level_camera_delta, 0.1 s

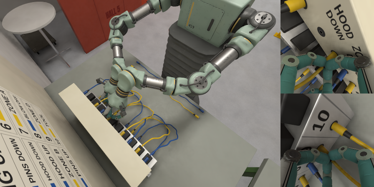R -244 782 368, -45 77 -45, 55 64 54, 2, tips 0 -4 128, 10 6 134, -10 6 134. L -171 648 222, -46 77 -45, -55 -64 -54, 2, tips 0 4 128, 10 -5 134, -10 -5 134. Base. Camera 839, -3 88 48, 100 3 0

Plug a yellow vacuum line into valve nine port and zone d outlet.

R501501501499500500498t500505497i482489484m519489484 L503501502500500500498t500494496i481511483m519510484 B500500500
